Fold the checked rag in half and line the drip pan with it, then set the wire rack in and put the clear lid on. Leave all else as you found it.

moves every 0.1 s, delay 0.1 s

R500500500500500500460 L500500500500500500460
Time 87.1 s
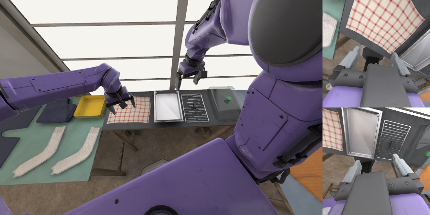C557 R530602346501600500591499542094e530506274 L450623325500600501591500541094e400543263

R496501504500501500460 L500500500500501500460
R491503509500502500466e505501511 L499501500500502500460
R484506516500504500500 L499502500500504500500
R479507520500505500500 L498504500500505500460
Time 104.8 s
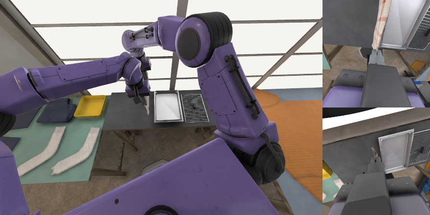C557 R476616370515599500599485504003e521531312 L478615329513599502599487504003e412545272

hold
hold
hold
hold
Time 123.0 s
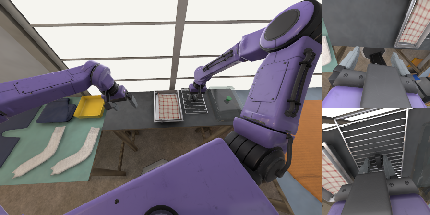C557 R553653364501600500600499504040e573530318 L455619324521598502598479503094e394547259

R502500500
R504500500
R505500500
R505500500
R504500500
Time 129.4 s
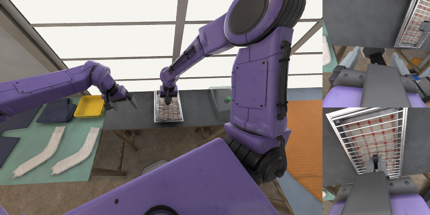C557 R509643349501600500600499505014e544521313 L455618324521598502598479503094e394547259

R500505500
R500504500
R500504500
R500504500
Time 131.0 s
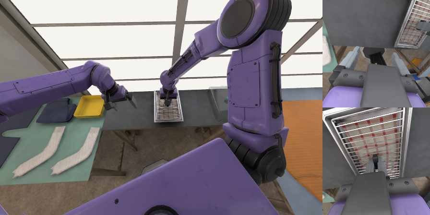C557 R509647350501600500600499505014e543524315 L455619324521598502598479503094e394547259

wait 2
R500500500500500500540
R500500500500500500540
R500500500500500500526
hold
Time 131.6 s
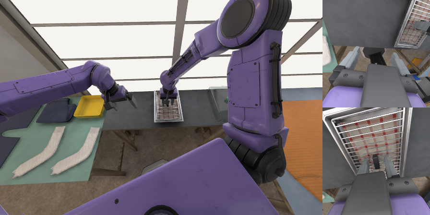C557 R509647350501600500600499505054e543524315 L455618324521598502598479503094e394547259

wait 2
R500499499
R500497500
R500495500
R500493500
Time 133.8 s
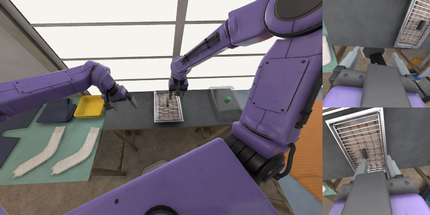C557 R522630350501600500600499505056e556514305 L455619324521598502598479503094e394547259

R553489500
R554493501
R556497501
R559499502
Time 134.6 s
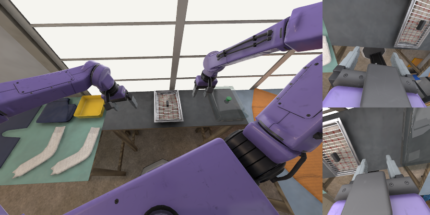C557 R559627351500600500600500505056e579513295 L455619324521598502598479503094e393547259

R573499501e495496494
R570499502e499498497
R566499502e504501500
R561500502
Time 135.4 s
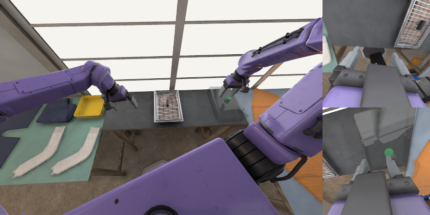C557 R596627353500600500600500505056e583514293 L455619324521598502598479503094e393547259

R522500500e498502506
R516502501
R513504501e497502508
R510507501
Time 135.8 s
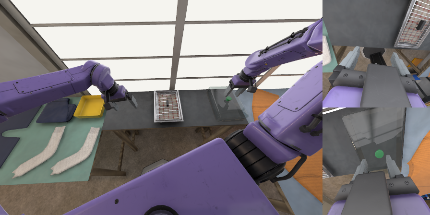C557 R602627353500600500600500504056e583515295 L455619324521598502598479503094e394547259

R509509500e496504510
R507510500
R505510500e495504510
R503510500
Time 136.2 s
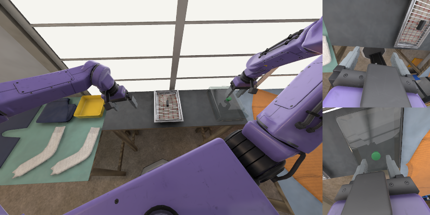C557 R605630353501600500600499504056e582516298 L455619324521598502598479503094e394547259

R501508500e494503509
hold
R500503500
hold
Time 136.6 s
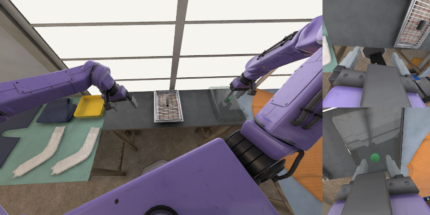C557 R605632353501600500600499504056e581517300 L455618324521598502598479503094e394547259

hold
hold
R499504500
R498507501e496503507
R498512501
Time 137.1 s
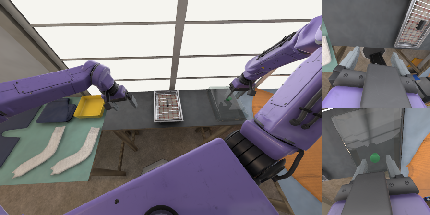C557 R605633353501600500600499504056e580517301 L455618324521598502598479503094e394547259

R498514501e494506512
R499516501
R500516500
R500515500
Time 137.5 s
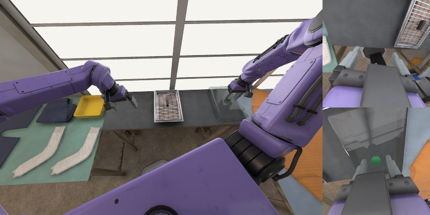C557 R604637353501600500600499504056e579519304 L455618324521598502598479503094e394547259

R500513500
R500509500
hold
hold
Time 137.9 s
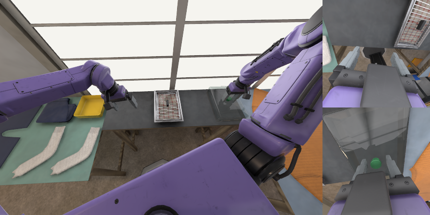C557 R605640354501600500600499504056e580521306 L455618325521598502598479503094e394547260

hold
R500502500
R500500500
R500499500
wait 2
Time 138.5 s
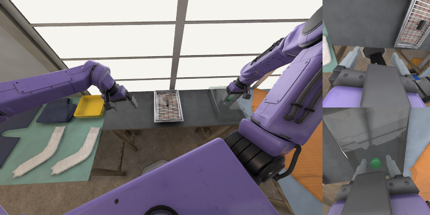C557 R604640353501600500600499504056e580520306 L455618324521598502598479503094e394547259

hold
hold
R500500499500500500460
R500500499500500500460
R500500499500500500460
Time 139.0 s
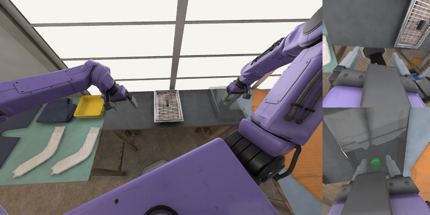C557 R604639353501600500600499504030e580520305 L455618324521598502598479503094e394547259

R501500500500500500490
R500500500500500500490
R500500500500500500490
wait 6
R500496500
R500493500
R500489500
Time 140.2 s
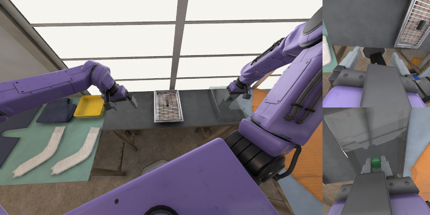C557 R604639353501600500600499504029e580520305 L455618324521598502598479503094e394547259

R499487500
R498486500
R498485500
R497485500
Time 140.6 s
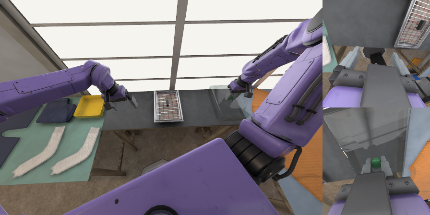C557 R604636353501600500600499504029e578518303 L455618324521598502598479503094e394547259

R497485500
R496484500
R495484500500500499500e488492496
R494485499
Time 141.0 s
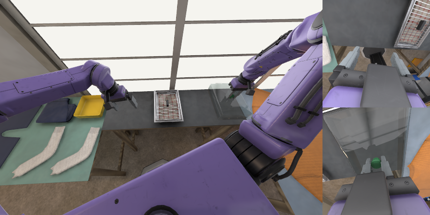C557 R603631353501600500600499504029e576516301 L455618324521598502598479503094e393547259

R493486499e483493498
R491487499
R489486500
R484486499
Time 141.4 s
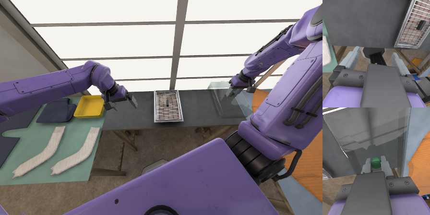C557 R601627353502600500600498504029e572513300 L455618324521598502598479503094e394547259

R477486499e478491495
R469486499e470491496
R462486499
R455487499
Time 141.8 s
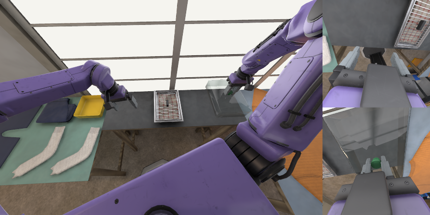C557 R595624353502600500600498504029e567511299 L455618324521598502598479503094e393547259

R451488499
R449490498
R447492498
R447494498
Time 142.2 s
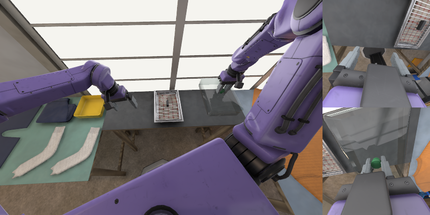C557 R580620353502600500600498504029e554508295 L455618324521598502598479503094e394547259

R446496498
R445498497
R443499497
R440500498
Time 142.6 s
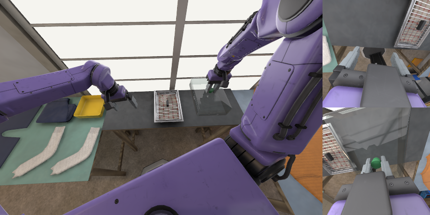C557 R563619352502600500600498504029e546507292 L455619324521598502598479503094e394547259

R437500498e468502491
R436500498
R436500498
R438499498
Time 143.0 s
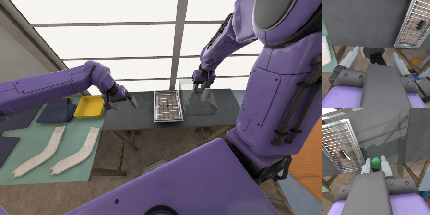C557 R545619351502600500600498504029e536508289 L455619324521598502598479503094e394547259

R441499497
R445499497
R449499498
R456499499e491503499
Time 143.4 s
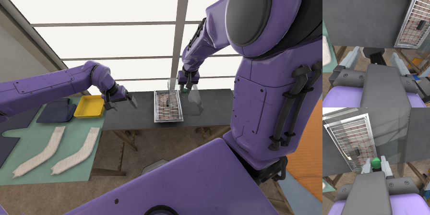C557 R527619350502600500600498504029e528510286 L455619324521598502598479503094e394547259

R462499499e498502502
R469500499
R475501499e502501505
R479503499
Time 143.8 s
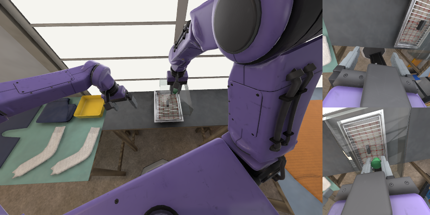C557 R515619350502600500600498504029e527510287 L455619324521598502598479503094e394547259

R482505499e503502507
R486506499
R490507500e504502508
R494507500
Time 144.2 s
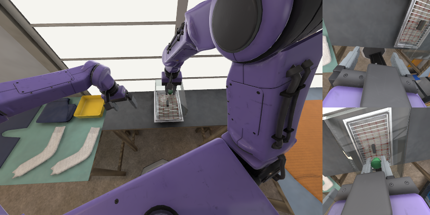C557 R510620350502600500600498504029e528511289 L455619324521598502598479503094e394547259

R496508500
R498508499
R499508499
R500508499
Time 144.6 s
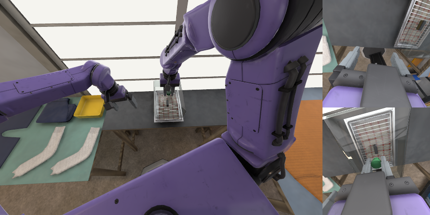C557 R509623350501600500600499504029e528512290 L455618324521598502598479503094e394547259

R500508500
R501508500
R500508499
R500508500
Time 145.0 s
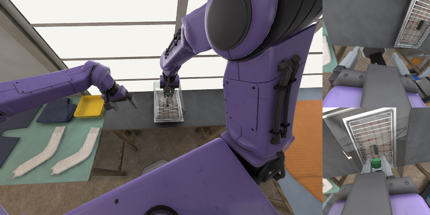C557 R509626350501600500600499504029e527513292 L455618324521598502598479503094e394547259

R500508499
hold
hold
hold
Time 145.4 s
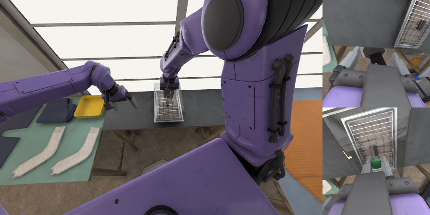C557 R509628349502600500600498504029e527513293 L455619324521598502598479503094e394547259

R500500500
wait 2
R500500500
R500501500
R499502500
R499504500
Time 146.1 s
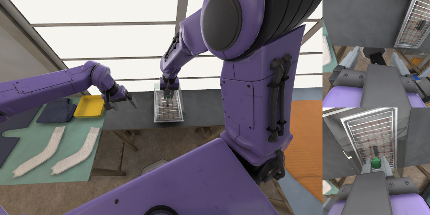C557 R509628350501600500600499504029e526514293 L455619324521598502598479503094e394547259

R499504500
R500504500
R500504500
R500504500
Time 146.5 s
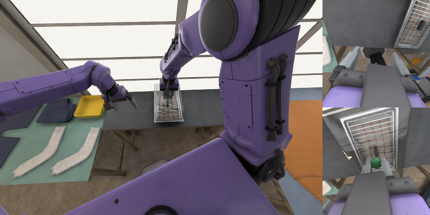C557 R508630350502600500600498504029e526514294 L455619324521598502598479503094e394547259

R500504500
R500504500
R500504500
R500504500
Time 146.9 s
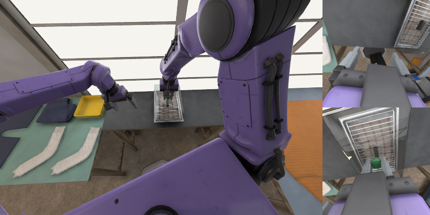C557 R508631350502600500600498504029e526515295 L455619324521598502598479503094e394547259

R501504500
R501504500
R500503499
R500503499
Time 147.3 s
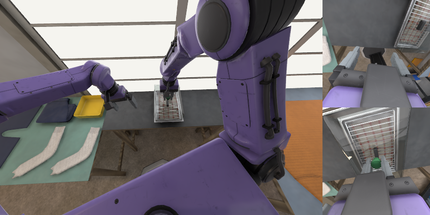C557 R509633350501600500600499504029e526515296 L455619324521598502598479503094e394547259

R500503499
R500499500
R500499500
hold
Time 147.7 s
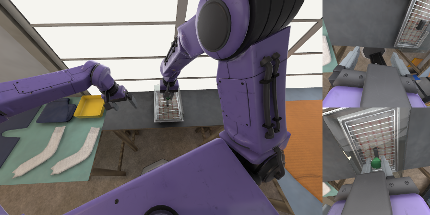C557 R509633350501600500600499504029e526515296 L455619324521598502598479503094e394547259

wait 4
R500501500
R500502500
R500504499
hold
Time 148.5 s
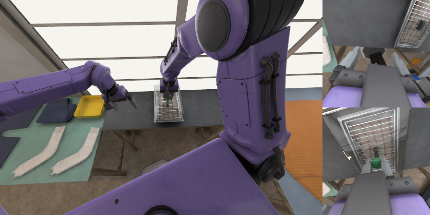C557 R508633350501600500600499504029e526515296 L455618324521598502598479503094e394547260

R500504499
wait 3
R500503499
hold
hold
R500504499
hold
hold
R500500500500500500500
hold
hold
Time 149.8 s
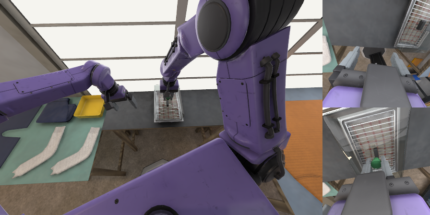C557 R509633350501600501600499504029e526515296 L455618324521598502598479503094e394547260

hold
R500499500
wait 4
R500500500500500500540
R500500500500500500540
R500500500500500500540
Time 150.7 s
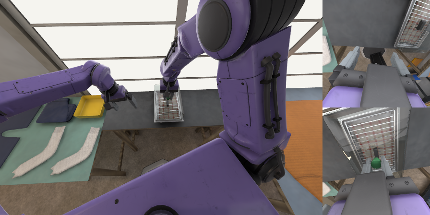C557 R509633350501600501600499504049e526515296 L455618324521598502598479503094e394547259

R500500500500500500530
hold
hold
hold
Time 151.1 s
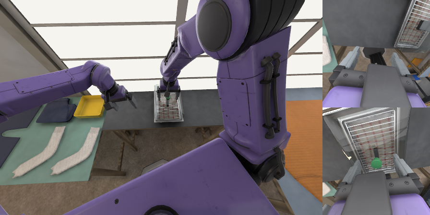C557 R509633350501600500600499504094e526515296 L455618324521598502598479503094e394547259

hold
R500499499
R500497499
R500492499
R501487499
R501483499
R502481499499499500500
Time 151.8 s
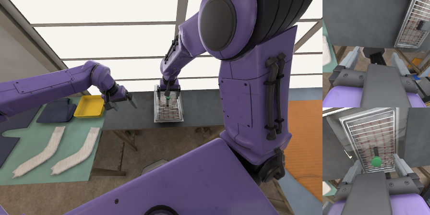C557 R509630350501600501600499504094e527514294 L455619324521598502598479503094e394547259

R502480500
R502479500
R503479500
R504480499
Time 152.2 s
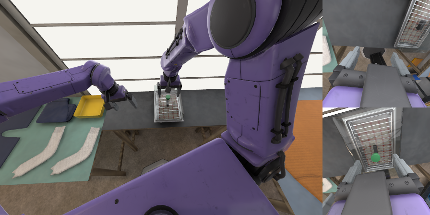C557 R509623350501600500600499505094e529511291 L455619324521598502598479503094e394547259

R508481499
R513482499
R521483499
R528484499
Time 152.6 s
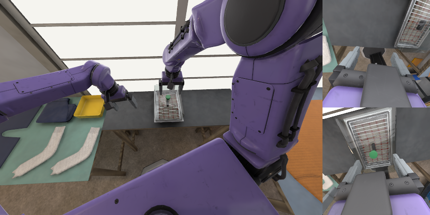C557 R512618349501600500600499505094e531510289 L455619324521598502598479503094e394547259

R536485498
R543486497
R548487498
R553488497
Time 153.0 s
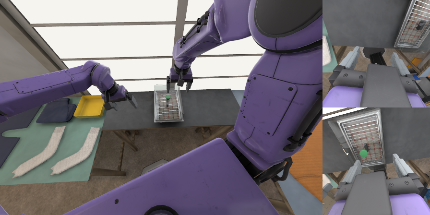C557 R524613349501600500600499505094e539506285 L455618324521598502598479503094e394547259

R556489498
R558490497
R558492497e519496493
R556494497e510498494
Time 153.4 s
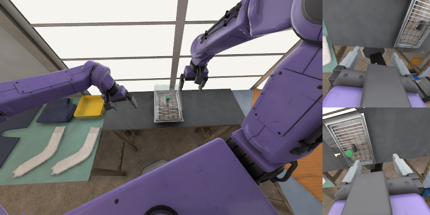C557 R541610348500600500600500505094e547504283 L455618324521598502598479503094e394547259

R553495498
R548496499e504500499
R539497499
hold
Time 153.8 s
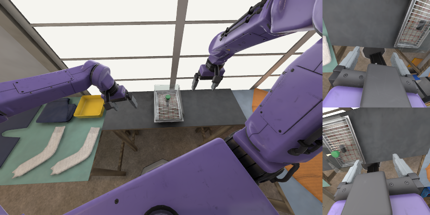C557 R556609348500600500600500505094e550503282 L455618324521598502598479503094e394547259

hold
hold
R501500500
hold
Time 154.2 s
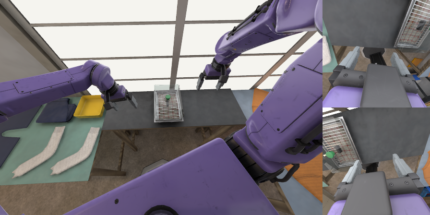C557 R559608348501600500600499505094e550503282 L455618324521598502598479503094e394547259

hold
hold
hold
hold
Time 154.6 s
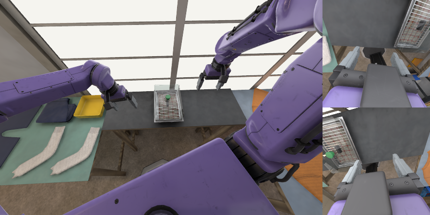C557 R560609348501600500600499505094e550503282 L455618324521598502598479503094e394547259

hold
hold
hold
hold
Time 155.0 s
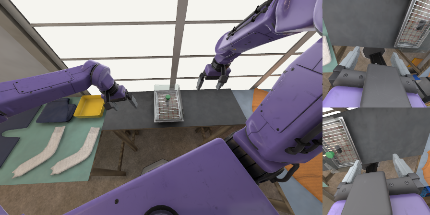C557 R560609348501600500600499505094e550503282 L455618324521598502598479503094e394547259

done
